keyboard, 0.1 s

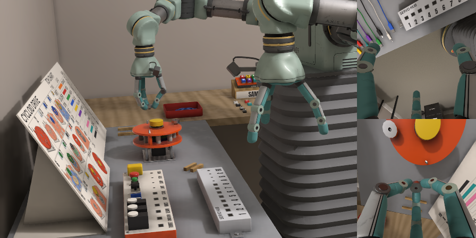R -113 360 1709, 1 100 0, -99 1 10, 19, tips 0 -18 146, 15 9 146, -15 8 146. L 183 286 1077, 0 100 0, -21 0 98, 142, tips 0 82 147, 71 -41 147, -71 -41 147. Base. Camera 494, -1 23 97, 100 6 0

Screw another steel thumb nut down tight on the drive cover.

R> a1 f5 s8 q4 x15
